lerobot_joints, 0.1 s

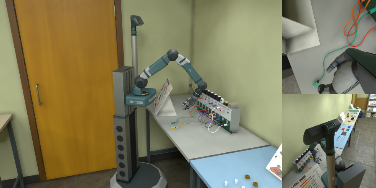R joints -16 44 98 69 -39, 408 90 127, -67 -59 -45, 8 55 -83, 22, tips 15 21 124, 15 73 125, 6 43 74. Torso joints 716. Base. Camera 742 -1708 812, -36 89 -30, 93 36 -3
{"j1.pos": -16.1, "j2.pos": 43.8, "j3.pos": 98.3, "j4.pos": 68.6, "j5.pos": -39.2, "grip.pos": 23, "thumb_x.pos": 14.5, "thumb_y.pos": 21.1, "thumb_z.pos": 123.9, "index_x.pos": 15.1, "index_y.pos": 72.9, "index_z.pos": 125.2, "middle_x.pos": 6.1, "middle_y.pos": 43.5, "middle_z.pos": 74.1, "t1.pos": 715.6, "forward.pos": 0.0, "left.pos": 0.0, "turn_left.pos": 0.0}

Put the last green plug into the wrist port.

{"j1.pos": -15.6, "j2.pos": 46.9, "j3.pos": 97.3, "j4.pos": 72.3, "j5.pos": -54.0, "grip.pos": 23, "thumb_x.pos": 14.8, "thumb_y.pos": 20.6, "thumb_z.pos": 123.7, "index_x.pos": 15.2, "index_y.pos": 72.0, "index_z.pos": 125.2, "middle_x.pos": 6.6, "middle_y.pos": 43.0, "middle_z.pos": 73.9, "t1.pos": 715.7, "forward.pos": -0.1, "left.pos": 0.0, "turn_left.pos": 0.0}
